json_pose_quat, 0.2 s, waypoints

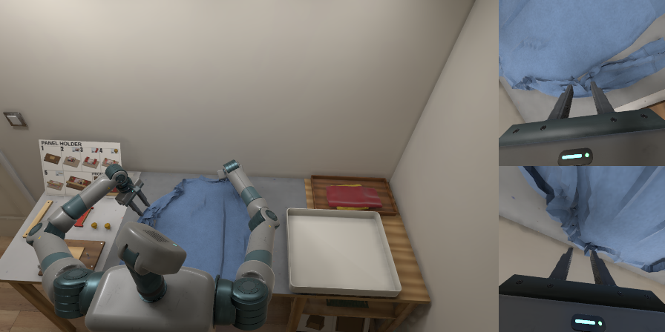R 913 -90 70, 57 14 -81, -34 94 -8, 44. L 622 281 127, 7 -21 -97, -93 33 -14, 44. Base. Camera -292 -248 1349, 71 3 -70, 5 -100 2
{"right": {"position": [0.913, -0.090, 0.070], "rotation": [0.307, -0.175, 0.935, 0.015], "gripper": 0.044}, "left": {"position": [0.622, 0.281, 0.127], "rotation": [0.031, 0.569, -0.815, 0.108], "gripper": 0.044}, "base": [0.000, 0.000, 0.000]}

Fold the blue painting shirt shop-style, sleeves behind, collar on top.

{"right": {"position": [0.892, -0.113, 0.096], "rotation": [0.277, -0.259, 0.925, 0.005]}, "left": {"rotation": [0.031, 0.570, -0.814, 0.108]}}
